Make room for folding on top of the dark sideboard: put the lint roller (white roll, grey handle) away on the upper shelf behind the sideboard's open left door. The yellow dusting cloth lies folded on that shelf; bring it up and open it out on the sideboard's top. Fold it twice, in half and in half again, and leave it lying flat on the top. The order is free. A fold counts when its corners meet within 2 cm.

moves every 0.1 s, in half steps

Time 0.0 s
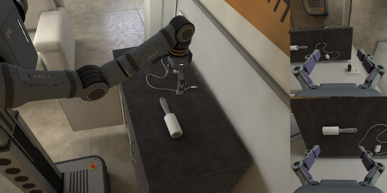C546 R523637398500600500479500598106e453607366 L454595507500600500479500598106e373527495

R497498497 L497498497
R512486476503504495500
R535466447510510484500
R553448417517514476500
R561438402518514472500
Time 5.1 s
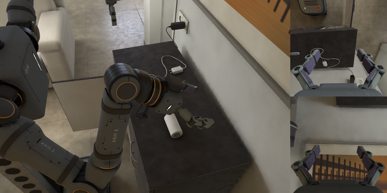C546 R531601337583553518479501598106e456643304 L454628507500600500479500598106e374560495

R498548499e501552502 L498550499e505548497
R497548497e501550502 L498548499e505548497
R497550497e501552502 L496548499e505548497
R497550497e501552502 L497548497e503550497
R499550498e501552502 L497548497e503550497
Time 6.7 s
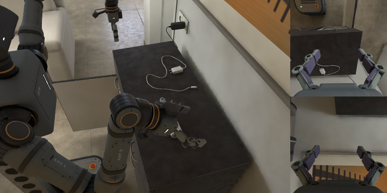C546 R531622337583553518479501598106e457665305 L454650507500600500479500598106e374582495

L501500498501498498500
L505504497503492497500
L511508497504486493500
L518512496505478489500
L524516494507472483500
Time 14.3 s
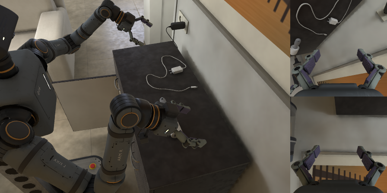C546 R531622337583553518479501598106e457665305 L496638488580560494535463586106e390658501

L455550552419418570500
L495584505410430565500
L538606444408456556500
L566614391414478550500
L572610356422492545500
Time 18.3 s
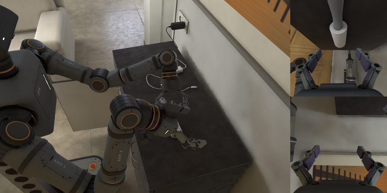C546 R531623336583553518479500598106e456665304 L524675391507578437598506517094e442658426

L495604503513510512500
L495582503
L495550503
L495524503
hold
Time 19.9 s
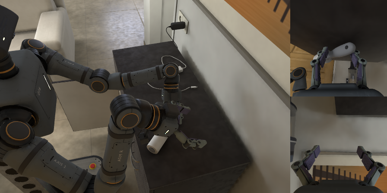C546 R531623336583553518479500598106e456665304 L523689391502581441599508514061e442659426

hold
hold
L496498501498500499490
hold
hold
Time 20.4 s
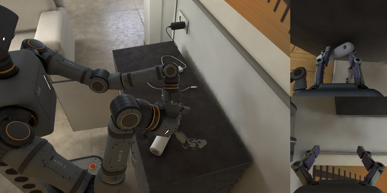C546 R531623336583553518479500598106e456665304 L523689391502580440599509514046e442659426

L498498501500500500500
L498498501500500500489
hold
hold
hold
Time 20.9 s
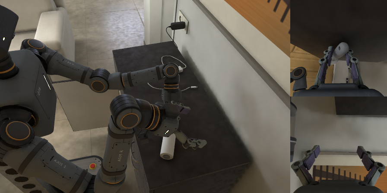C546 R531623336583553518479500598106e456665304 L523689391502580440599509514035e442658426

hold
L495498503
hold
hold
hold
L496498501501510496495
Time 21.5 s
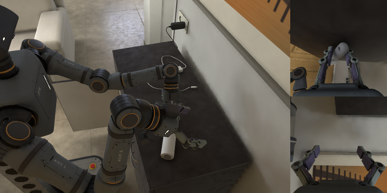C546 R531623336583553518479500598106e456665304 L523689391502580440599509514035e442659426

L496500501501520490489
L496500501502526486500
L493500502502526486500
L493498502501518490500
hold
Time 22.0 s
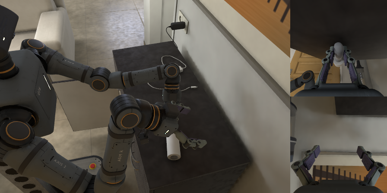C546 R531623336583553518479500598106e456665304 L523690391499581441600501499024e443657427

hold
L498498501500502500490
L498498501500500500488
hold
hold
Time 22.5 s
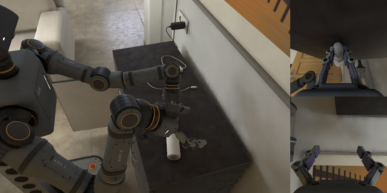C546 R531623336583553518479500598106e456665304 L523690391498581441600500497024e443656427

hold
hold
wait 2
L495496505
L493496519
L490498539
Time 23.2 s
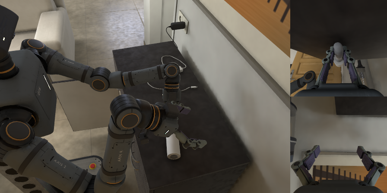C546 R531623336583553518479500598106e456665304 L523690392498581441600500498023e443657427

L485498562
L481498580
L478498591
L479498596
L479498596
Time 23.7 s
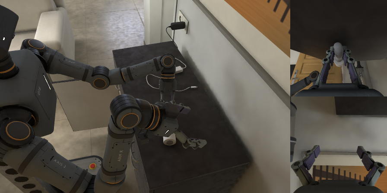C546 R531623336583553518479500598106e456665304 L519690410499581441600500498023e441662435

L480498592
L481498578
L484498560500500500511
L491498535
L494498515
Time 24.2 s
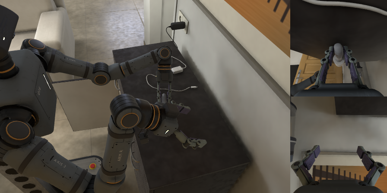C546 R531623336583553518479500598106e456665304 L517690424499580441600500498033e439664444

hold
L496498501500500500524
hold
hold
hold
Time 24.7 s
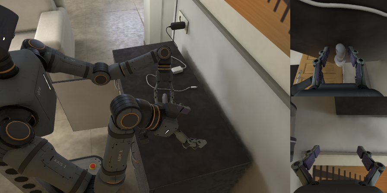C546 R531623336583553518479500598106e456665304 L517690424499580441600500498058e439664444

L498498499500500500526
hold
L498496499
hold
hold
hold
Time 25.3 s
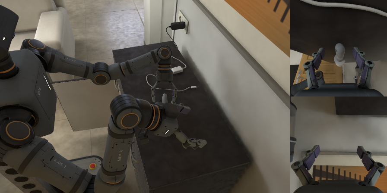C546 R531623336583553518479500598106e456665304 L517690424499581441600500498084e439663444

L499494465
L498492429500498500500
L500492401
L499496396
L500498399
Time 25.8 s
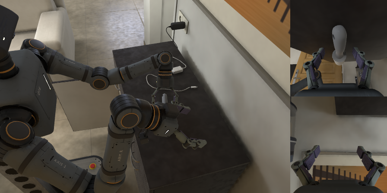C546 R531623336583553518479500598106e456665304 L517689410499581441600500499084e439665436

L499500409
L500500438
hold
hold
L496498501500498500490
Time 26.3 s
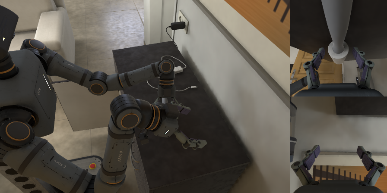C546 R531623336583553518479500598106e457665304 L518689397499581441600500499084e439664428

hold
hold
L498498501
hold
hold
